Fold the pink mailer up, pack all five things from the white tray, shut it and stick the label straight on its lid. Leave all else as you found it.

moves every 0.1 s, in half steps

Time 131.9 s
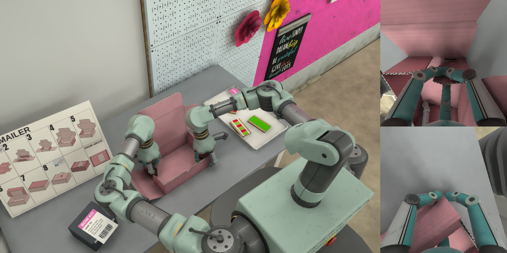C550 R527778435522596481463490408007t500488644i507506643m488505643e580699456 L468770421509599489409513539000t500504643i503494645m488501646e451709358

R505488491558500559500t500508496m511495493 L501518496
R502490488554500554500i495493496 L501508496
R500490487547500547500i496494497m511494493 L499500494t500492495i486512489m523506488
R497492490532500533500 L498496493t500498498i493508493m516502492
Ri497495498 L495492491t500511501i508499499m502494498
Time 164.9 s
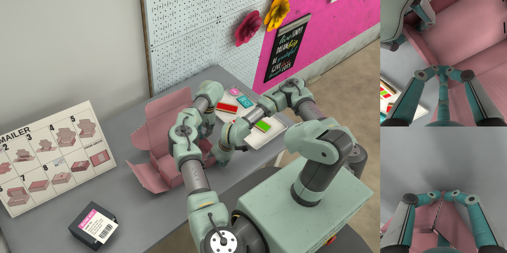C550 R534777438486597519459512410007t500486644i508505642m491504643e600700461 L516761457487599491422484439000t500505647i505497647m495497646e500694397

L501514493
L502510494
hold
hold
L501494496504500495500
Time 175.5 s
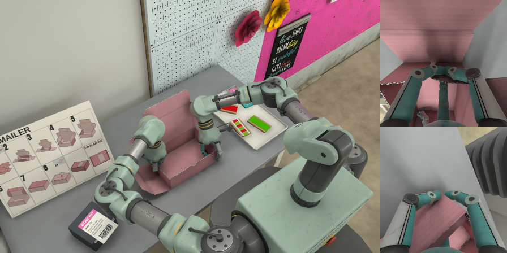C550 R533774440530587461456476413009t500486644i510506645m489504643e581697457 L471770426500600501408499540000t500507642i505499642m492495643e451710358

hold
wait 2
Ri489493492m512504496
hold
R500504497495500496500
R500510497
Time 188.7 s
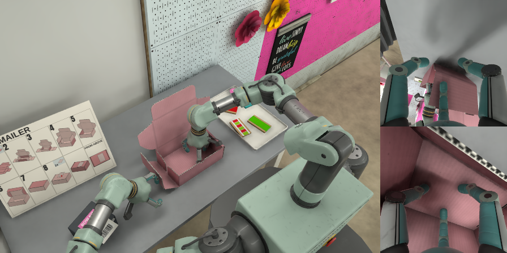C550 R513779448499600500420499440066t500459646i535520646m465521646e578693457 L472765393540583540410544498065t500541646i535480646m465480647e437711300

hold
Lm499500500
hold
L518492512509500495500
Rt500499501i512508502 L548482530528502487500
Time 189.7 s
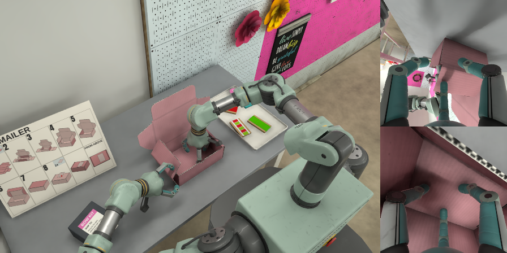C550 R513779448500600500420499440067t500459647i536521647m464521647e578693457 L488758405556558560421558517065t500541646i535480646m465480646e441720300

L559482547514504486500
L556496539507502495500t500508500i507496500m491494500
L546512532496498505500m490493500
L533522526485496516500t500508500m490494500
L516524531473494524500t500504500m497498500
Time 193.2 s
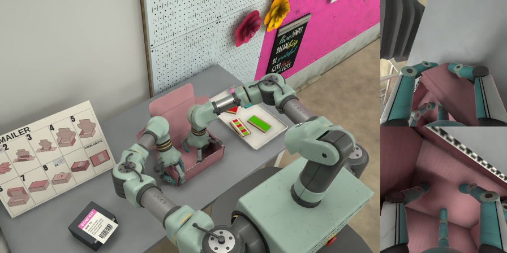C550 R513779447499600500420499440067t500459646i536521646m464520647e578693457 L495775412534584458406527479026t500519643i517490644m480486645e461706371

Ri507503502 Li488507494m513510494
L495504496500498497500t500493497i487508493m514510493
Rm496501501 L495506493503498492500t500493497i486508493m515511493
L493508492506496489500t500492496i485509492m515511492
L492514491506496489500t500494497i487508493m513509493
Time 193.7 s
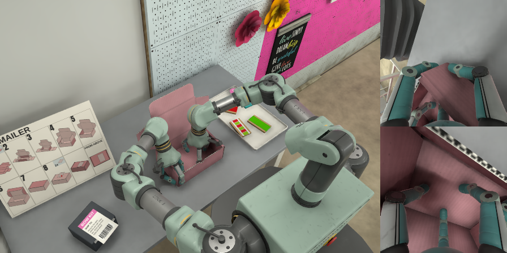C550 R513779447499600500420499440067t500459646i536521647m464520647e578693457 L495775412536584460407530480025t500519643i517491644m481488645e460707369

L492522491t500495498i489507495m512507494
L495526491498496496500t500496498i490506495m511507495
Rt500498501i507502502 L496530489495498496500t500497499i491505496m510508495
Ri507502502 L499532489491498498500m509508495
Rm497501501 L499532489490498497500i492505496m508507496
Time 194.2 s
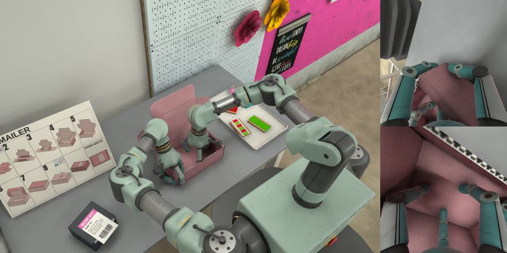C550 R514778447499600500420499440067t500459647i536522647m464521647e578693457 L495776412535586462406529480024t500519643i517490644m483488644e459707368

L499532489488498496500t500498499
Lm506506497
Ri507501502
Rt500498500 L498528486
Rm498501501
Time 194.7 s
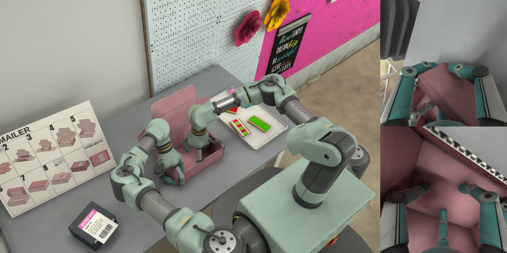C550 R514778447499600500420499440067t500459647i536522647m464521647e578693457 L495777412533587463406527481023t500519643i518490644m485489643e459707369

hold
Lt500498500
Ri507501501
L498528486486498492500
L500530487482500493500i492505496
L501532486478502498500
L503534487474502500500m504504498
L503534487474502500500
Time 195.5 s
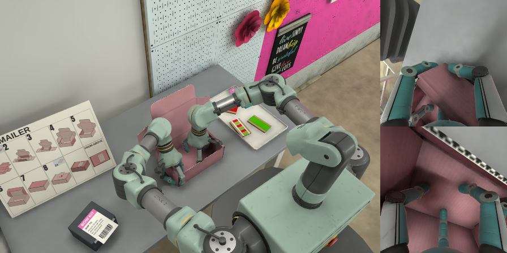C550 R514779447499600500420499440067t500459647i536521647m464520647e578693457 L495777412529586459405523481021t500519644i518490644m486491642e461707371

Ri507500501m499501500 L501530486477500500500t500495498i490505496m505504498
Lt500494498
hold
Ri507500502m499501501 Lt500495499
Lm501502500
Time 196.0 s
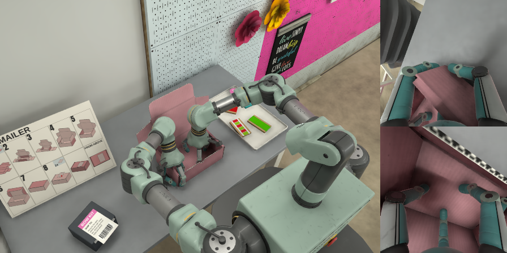C550 R514779447499600500420499440067t500459646i536521646m464521646e578693457 L495779411526584452404519482017t500518644i516491643m490493641e465707375

hold
hold
L495508491501494496500t500497499i495503499m501501500
Ri506500502 L493500489508494499500t500499500i499500500m500501500
L493494489519494505500t500501500i501499500m499499500
Rm499501501 L494490488534494512500t500503500i502499500m498499500
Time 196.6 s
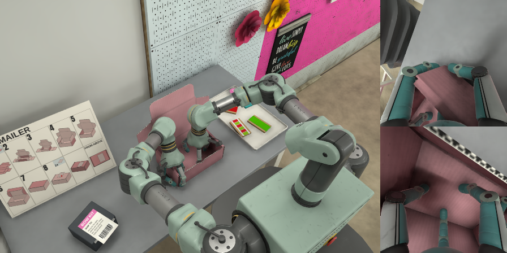C550 R513779447499600499420499440067t500459647i536521647m464521647e578693457 L495779411525585454403518483018t500519644i516491643m489492642e463707373

L496488486554494522500i502499500
L498488486568494531500t500500499i501500500m501501500
L502490488574496541500t500499500i499501500m502503499
R506518499 L506490492573498546500t500502503i502498504m493498504e458504441
R493510499501496498500 L508492493569500545500t500503502i502498502m497501502
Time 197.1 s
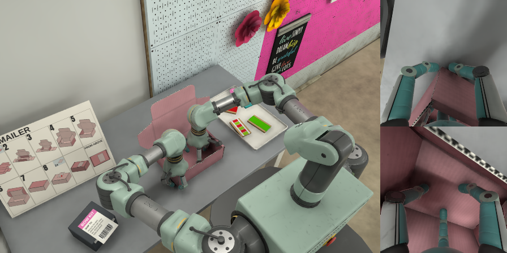C550 R513779447499600499420499440067t500458647i536520647m464520647e578693457 L494778410506599487401504485023t500520644i517491643m485488644e451704360

R479492501501494498500t500503501i499498501m503499501 L509492495560500540500t500499500i497501499m502504499
R476448501501494498500t500512500i490495500m509495500 L507494498543500526500t500494497i491505495m510508495
R480398499t500505499i491498498m506497499 Lt500492497i490506495m512509494
R478356495497498508500t500510497i484493496m514492496e503408505 Li493504497m509506496e500504497
R470346486490498515500t500513496i482490494m518490494 L504496495t500496499i498501500m503503499
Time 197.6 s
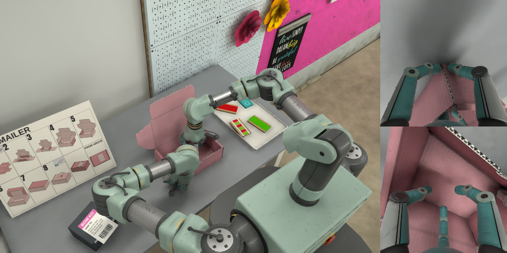C550 R509767448499600499422499438049t500466646i528516646m473516646e576685457 L494778410485597519402488484015t500519644i512493642m488492643e449706356

R441374468475500531500t500502501i499500501m501500501 Lt500496499i498502500
R409414448466500542500t500501502i500500503m500500503 Lt500495499
R384458431t500500502i501501503m498501503 Li497503499m503503499
R377492423489500514500t500504501m502498501 Lt500494498m504504499
R389522427504500495500t500505500i496497500m504497500 Li497504499
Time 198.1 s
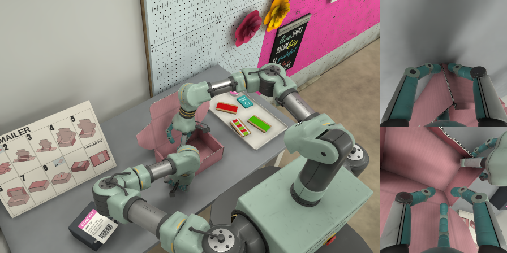C550 R494751440481597484424475440035t500473646i522513647m479512647e572682455 L494777410485597519402488484015t500518645i512493643m487492644e449706356

R412540437510500487500t500505500i496497500m504498500 Lt500494498m505504498
R446536459512500489500t500505500i496497500m505498500 Li496504498m505504498
R475522477t500505500i495498500m505498500 Lt500493498i496505498
Rt500505500i495498500m504497500
Rt500505500i495498500m505497500
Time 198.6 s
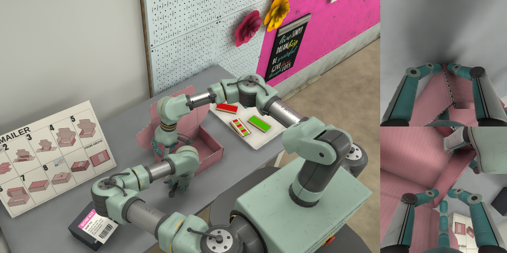C550 R480757430487599489423483439020t500481647i515509647m485509647e557684445 L494777410485597519402488484014t500518646i512493644m488492645e449706356

Rt500505500i495497500m505497500
Rt500505500i495497500m505497500 L503498500
Rt500505500i495497500m505497500
Rt500505500i495497500m505497500
Rt500505500i495497500m505497500
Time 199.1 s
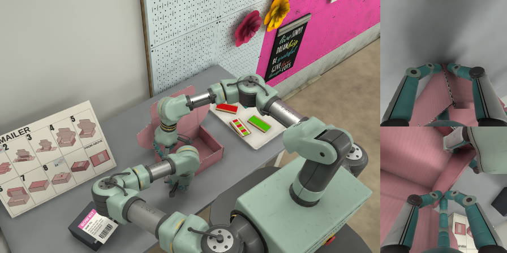C550 R480757430487599489423483439004t500489647i508505647m492504647e557684445 L494777410485597519402488484014t500517646i511493644m488492645e449706356

Rt500505500i495497500m504498500
R500498497t500505500
R497498495t500504498i493496496m507496496 Li496506497m504505497
R495500491t500513493i482490488m518490488
R496502492t500521487i473484478m528484478
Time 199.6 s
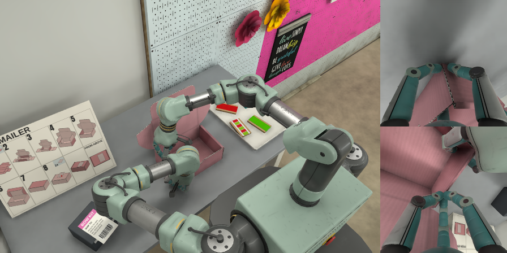C550 R479757430486599489423483439000t500492647i506503648m494503648e556684445 L494778410485597519402488484014t500518646i512494644m488492645e449706356

Rt500527481i467481469m534481469
R501502498t500526482
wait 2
R501504498t500524484i470482473m531483473
R500506497t500521487i473484477m528485477
R500512497t500519488i475486480m525486480 Lt500493496i495504496
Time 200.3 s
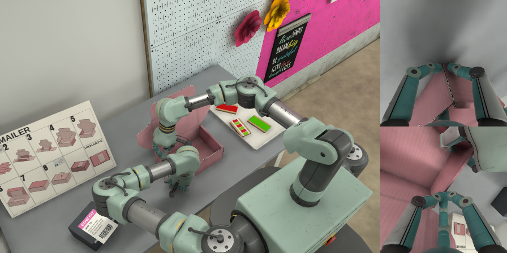C550 R479758429486598489423483439000t500494646i505503647m495502647e555685444 L494778410485597519402488484013t500518646i512495644m488493645e449706356

R501518498t500517489i477487482m523487482 L503498500
R503524500t500516491i478488484m522488484 Lt500491496i494505496m506504497
R504530501498500499500t500516491i479488485m521489485 L502500501m507504497
R505534504t500516491i480489486m520489486 Lt500489496i492506496m507504497
R506538505t500515491m520490486 L502502501t500488495i491507495
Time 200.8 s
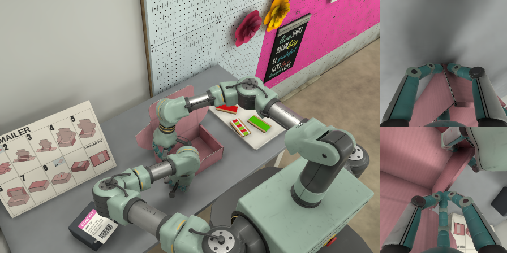C550 R479758429486598489423482439000t500493647i505502647m495502647e555686444 L494778410485597519402488484009t500517645i511496643m492496643e449707356

R506536505t500515492i481490487m519490487 Lt500487494i490507494
Li490508494
hold
Rt500515492m518490488
R504532501i481490488
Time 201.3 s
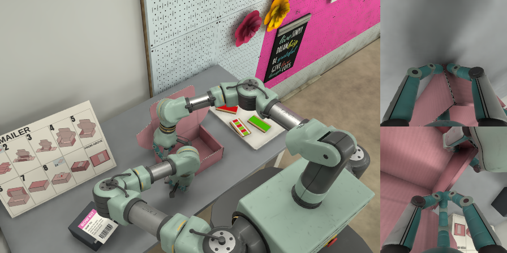C550 R479759429486598489423482439000t500493647i506502647m495502646e555687444 L494778410485597519402488484008t500516645i510496643m492496643e449707356

hold
Lt501488494i492509494m504501499
hold
R504530501
R504520501t500514492
R504506501
R503490500
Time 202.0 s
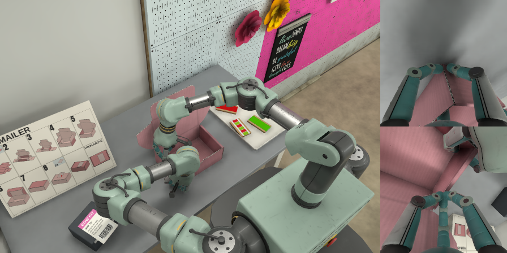C550 R479759430486598489423482439000t500493647i506502647m495502647e556686444 L494778410485597518402488484007t500516645i510496643m492496644e449707356

R506470502i482490488m517491488e499472502 Lt501488494i491510493m503500499
R529434502502500497500t500504496i492496493m507496493e517446514
R561402507508502493500t500486500i512507499m488508499e538416526
R602400517511502486500t500474501i521513500m475515500e559406535 Lt501491495i492506494m505503497
R628416528515504481500t500486502i511507502m491506502 Lt501492496i494505496m503502499
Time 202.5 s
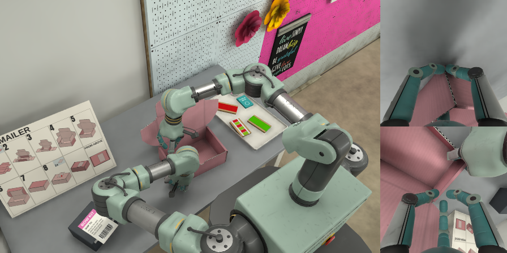C550 R486748431489599492422487439017t500481647i513507646m486508646e561675448 L494778410485597519402488484006t500513644i508499641m490494645e449707356

R646440542513504480500t500498500i505503501m496503501 Lt501494497i496502498m502501499
R653456552511504483500t500497499i506503500m496503500 Lt501494497
R649470563507502488500t500487499i513508499m487508499 Lt501494497m503502498
R642478569t500482500i516509500m484509500 Lt501494497m504503498
R624482563i512507500m488507500
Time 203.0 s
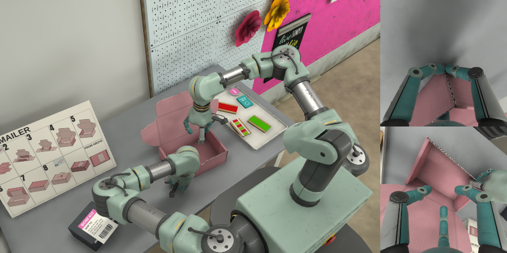C550 R517738443499600499420499440058t500462647i531518647m469518647e582663457 L494778410485597519402488484006t500513644i508498642m490494645e449707356

R601484553t500494500
R568490531
R536494516
Lt501494497i495502497m505504497
R504498501501500498500 Lt501494497m506504497
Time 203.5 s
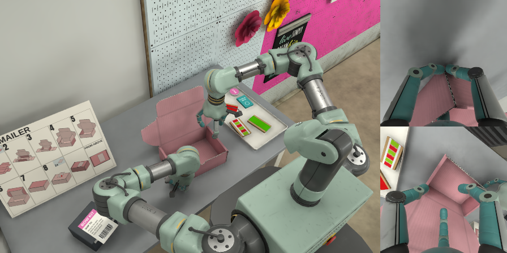C550 R527737449500600499420499440066t500459647i535520647m465521647e595663460 L494778410485597519402488484006t500513644i508498641m490494645e449707356

R501498498 Lt501494497
Lt501494497i495502497m507505496
Lt501491496i492504496m510507494
Lt501484491i484508489m519512487
Lt501482489i481509486m521513484
L499496504500498500500t501482489m522514484
L497496510500494500500t501482489i480509485m522514483
L492496519502490501500t501483489
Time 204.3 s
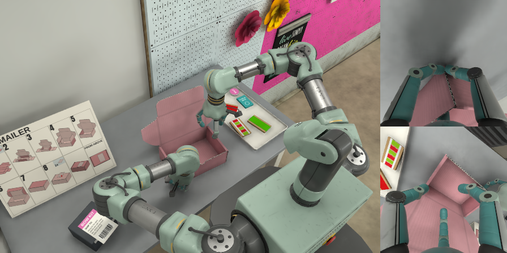C550 R527737449500600500420500440066t500459647i536520647m465521647e595662460 L494778410485597519402488484004t500512644i507498641m491494644e450707357

L489498527502486501500t501483489
L486498537502482501500
L481498543500478500500
L481496546500478500500
L481496543502480501500
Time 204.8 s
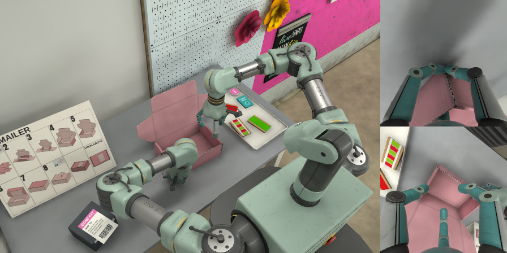C550 R527737449500600500420500440066t500459647i536520647m465521647e595662460 L491778418483597516405488472004t500511644i508498641m491494644e452706360

L485496534502484501500t501482489i479508484m522515482
L488496524502488501500
L494496513
hold
hold
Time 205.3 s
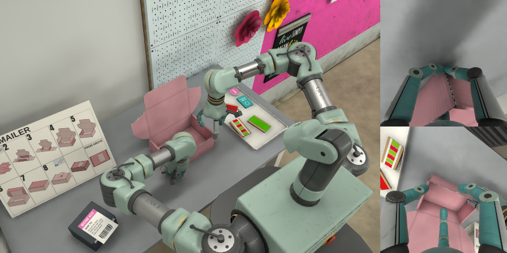C550 R527737449500600500420500440066t500459647i536520647m465521647e595662460 L489778423481597515407488464004t500511644i507498641m491494644e454705363

hold
Lt501483489i478507484
hold
L501498496
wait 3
L500496497t501487492i484506489m518512487
Lt500495498i494502497m506505497
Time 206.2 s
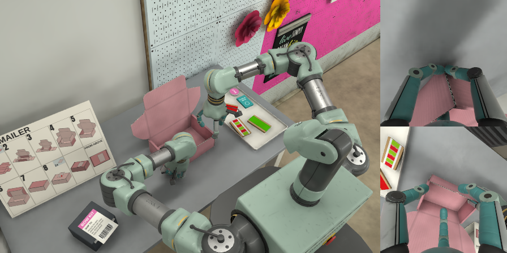C550 R527737449500600500420500440066t500459647i536520647m465521647e595662460 L489778423481597515407488464004t500511643i507498641m491494644e454705363

Lt500501500i501500500m499500500
Lt500502500i502499500m498499500
Lt500503499i503498500m497498499
Lt500504499i504498500m497498499
Lt500511502i510493503m489494501
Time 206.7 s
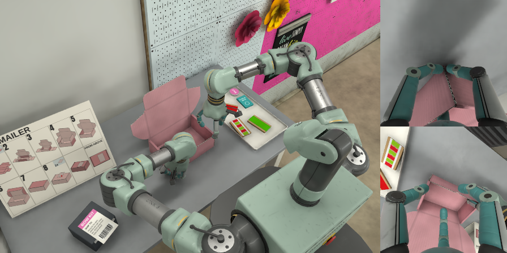C550 R527737449500600500420500440066t500459647i536520647m465521647e595662460 L489778423481597516407488464013t500516643i511496642m487491644e453705363

Li511492504m489494502
Lt500508503i510493504m491496502
Lt500504501i506495502
Li504497502
L498496499i502498501
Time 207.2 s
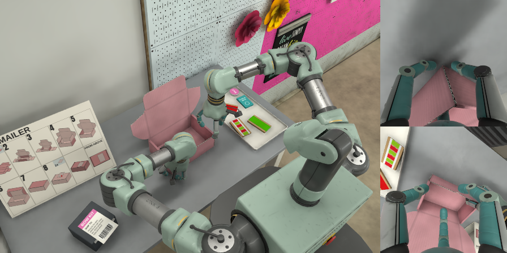C550 R527737449500600500420500440066t500459647i536520647m465521647e595662460 L489778423481597516407488464036t500526646i522487646m477487646e453705363

L497490500t500501500
L496468502i501499500
L496442502
L496410502
L496382499t500505500i504498500m496498500
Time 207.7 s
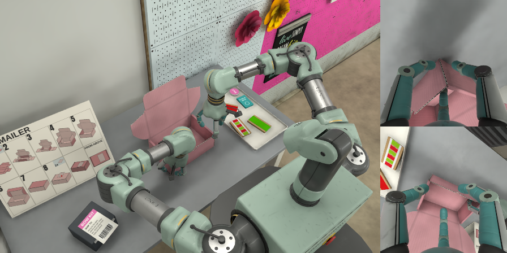C550 R527737449500600500420500440066t500459647i536520647m465521647e595662460 L487769424481597516407488464038t500527646i523486646m477486646e452700363

L487358482497500498500t500511500i509495500m491495500
Re497504500 L474348456494498495500e463392463
L448364415492498491500t500506500
L425392379488500486500
L411420355487500484500
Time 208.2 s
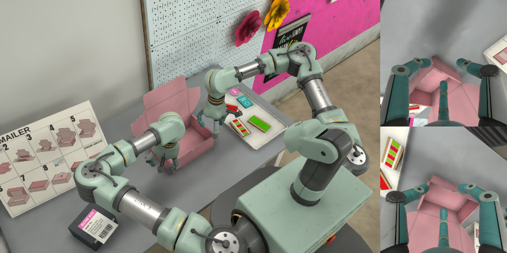C550 R527737449500600500420500440066t500459647i536520647m465521647e595662460 L479743411486598512407491464058t500538646i532481646m468482646e444681353

L405438343485500483500
L410446344485500483500
L416450349485500483500
L428456366487500484500
L443466385487500487500
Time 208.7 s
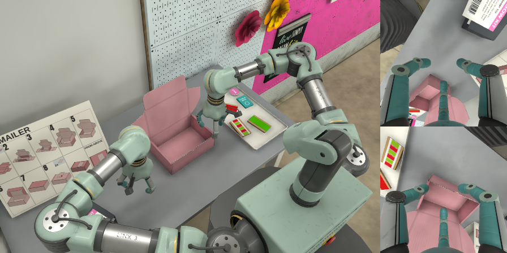C550 R527737449500600500420500440066t500459647i536520647m465521647e595662460 L462733382497600503407498465059t500538646i532481646m468481646e433674320

L463478422
hold
hold
L501496496498500499500
hold
